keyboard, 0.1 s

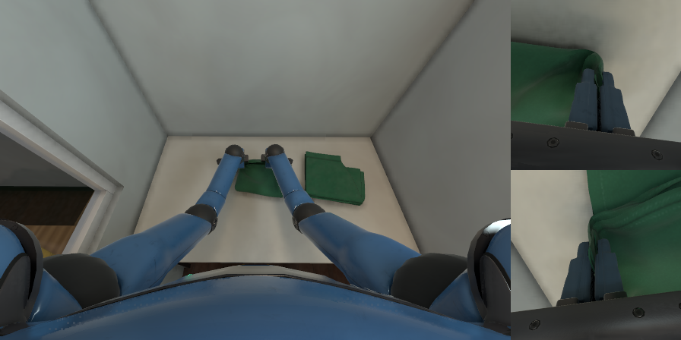R 67 817 578, -7 90 44, -3 44 -90, 7. L -73 818 576, 6 90 44, -3 -44 90, 7. Base. Head 0 57. Camera 879, 0 84 54, 100 0 0

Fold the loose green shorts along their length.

R> r11 s11 x3 L> r10 s11 x2
